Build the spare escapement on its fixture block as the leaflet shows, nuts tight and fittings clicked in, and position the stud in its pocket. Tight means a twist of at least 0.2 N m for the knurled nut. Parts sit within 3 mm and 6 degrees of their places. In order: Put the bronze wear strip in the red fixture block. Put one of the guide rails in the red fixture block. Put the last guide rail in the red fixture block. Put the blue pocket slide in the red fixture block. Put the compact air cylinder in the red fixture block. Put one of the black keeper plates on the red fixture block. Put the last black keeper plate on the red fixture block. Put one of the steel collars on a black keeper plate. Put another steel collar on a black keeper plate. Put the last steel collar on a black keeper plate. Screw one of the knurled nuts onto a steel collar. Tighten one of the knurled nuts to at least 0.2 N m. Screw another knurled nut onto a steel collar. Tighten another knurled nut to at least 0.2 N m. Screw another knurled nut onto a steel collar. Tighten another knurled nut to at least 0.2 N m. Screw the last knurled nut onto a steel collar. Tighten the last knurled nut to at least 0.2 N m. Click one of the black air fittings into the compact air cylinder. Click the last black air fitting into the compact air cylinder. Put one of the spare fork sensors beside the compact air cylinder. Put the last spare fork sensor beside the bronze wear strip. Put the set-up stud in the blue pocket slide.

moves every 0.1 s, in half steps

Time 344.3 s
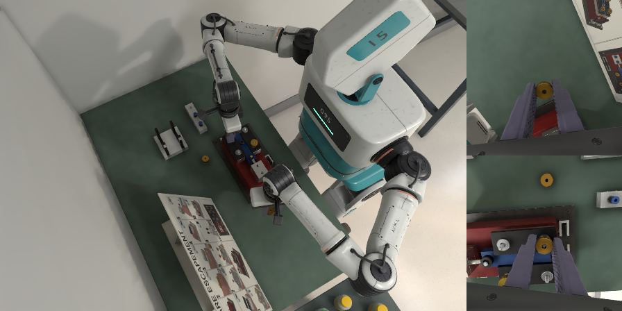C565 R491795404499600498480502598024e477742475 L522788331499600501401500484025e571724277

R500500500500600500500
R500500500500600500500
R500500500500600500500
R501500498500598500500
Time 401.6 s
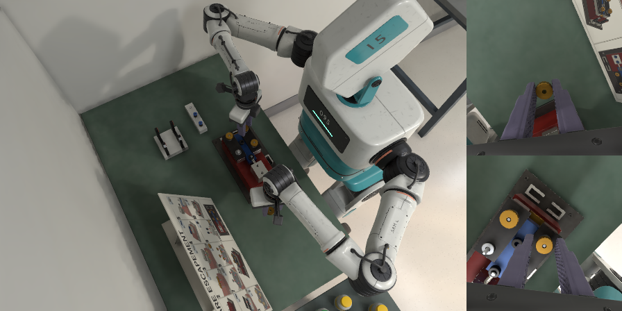C565 R505795410498600499543502590034e479737481 L522788331499600501401500484025e571725277

R500500500500410500500
R498500499500402500500e500500500
R500500500500398500500
R500500500500398500500
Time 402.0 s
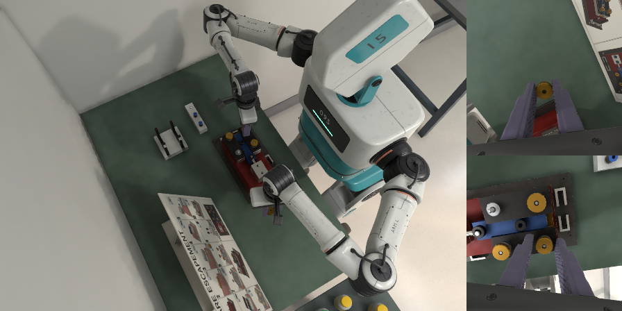C565 R504795412500600498470502595034e479738481 L522788331499600501401500484025e571725277

R500500500500400500500
R500500500500400500500
R500500500500398500500
R500500500502398501500
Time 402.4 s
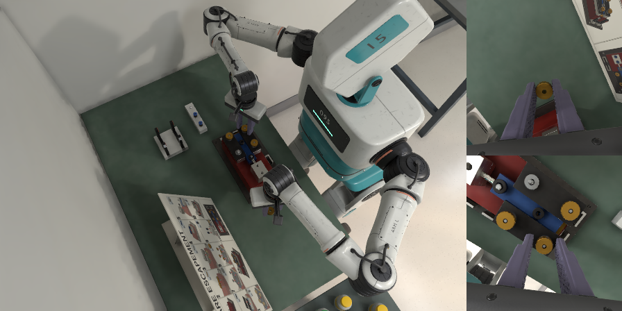C565 R503795412501600498412502547034e479740480 L522788331499600501401500484025e571725277

R499500502501400503500e498498499
R500500500500400500500
R502500501500398500500
R500500500500398500500
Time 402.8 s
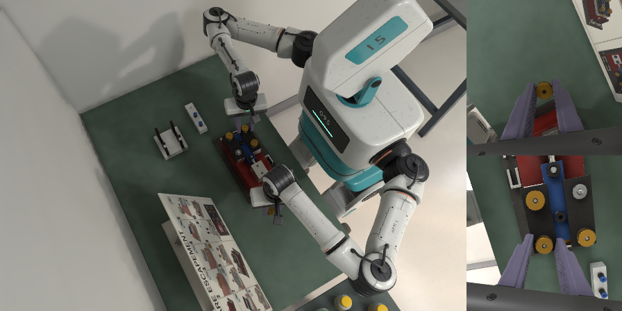C565 R501795412502600500404502472034e479740480 L522788331499600501401500484025e571726277

R500500500500400500500
R500500500500400500500e500500500
R500500500500398500500
R500500500500398500500
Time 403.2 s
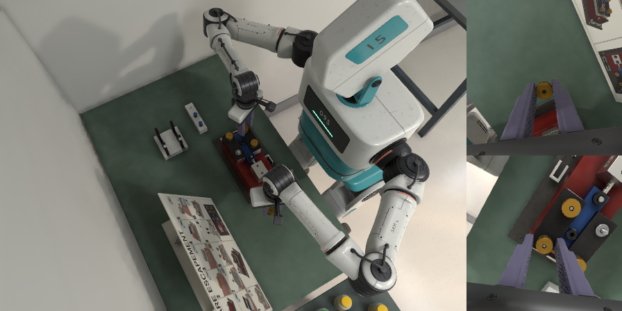C565 R500795410502600501451502413034e479741480 L522788331499600501401500484025e571725277

R500500500500400500500
R500500500500400500500
R500500500500398500500
R500500500500398500500e499500502
